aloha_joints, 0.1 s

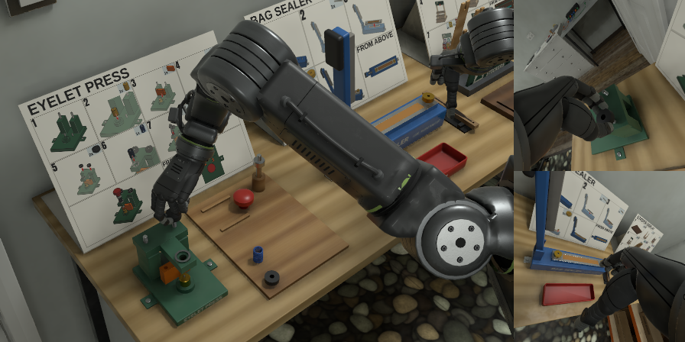R joints 118 6 -101 102 79 -81 98, 466 89 279, 0 0 -100, 100 0 0, 81, tips 13 -10 103, 18 89 104, 3 89 105, -11 90 102, -24 88 86. L joints -35 132 -15 95 108 -70 147, 344 572 129, -1 0 -100, 76 -65 0, 20, tips 13 -22 105, 20 -53 105, 6 -55 105, -8 -36 47, -18 -35 43. Torso joints 706. Base. Camera -425 475 939, 73 -5 -68, -5 -100 1
[-0.609, 2.299, -0.263, 1.655, 1.887, -1.217, 2.573, 0.24, 0.013, -0.022, 0.105, 0.020, -0.053, 0.105, 0.006, -0.055, 0.105, -0.008, -0.036, 0.047, -0.018, -0.035, 0.043, 2.059, 0.104, -1.755, 1.787, 1.371, -1.411, 1.715, 1.00, 0.013, -0.010, 0.103, 0.018, 0.089, 0.104, 0.003, 0.089, 0.105, -0.011, 0.090, 0.102, -0.024, 0.088, 0.086, 0.706, 0.000, 0.000, 0.000]

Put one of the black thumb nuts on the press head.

[-0.618, 2.296, -0.259, 1.652, 1.884, -1.212, 2.576, 0.06, 0.014, -0.038, 0.100, 0.019, -0.047, 0.103, 0.005, -0.047, 0.102, -0.008, -0.035, 0.047, -0.018, -0.035, 0.043, 2.059, 0.104, -1.755, 1.787, 1.371, -1.411, 1.716, 1.00, 0.013, -0.010, 0.103, 0.018, 0.089, 0.104, 0.003, 0.089, 0.105, -0.011, 0.090, 0.102, -0.024, 0.088, 0.086, 0.706, 0.000, 0.000, 0.000]
